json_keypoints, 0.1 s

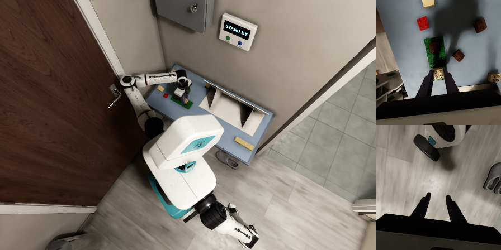R 190 -340 440, 0 0 -100, 87 50 0, 50. L 356 430 918, 2 -5 -100, 93 37 0, 31. Base. Camera -14 -182 2128, 21 34 -92, 82 -57 -2
{"right": {"points": [190.2, -340.2, 560.2, 159.8, -357.6, 440.3, 220.5, -322.7, 440.2]}, "left": {"points": [353.6, 435.4, 1037.7, 379.6, 439.1, 917.9, 332.7, 420.1, 917.8]}, "base": [0.0, 0.0, 0.000]}

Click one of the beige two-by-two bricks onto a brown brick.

{"right": {"points": [190.4, -340.0, 560.3, 159.9, -357.6, 440.3, 220.6, -322.7, 440.2]}, "left": {"points": [353.6, 436.4, 1029.7, 365.1, 434.3, 909.9, 346.4, 426.8, 909.9]}}
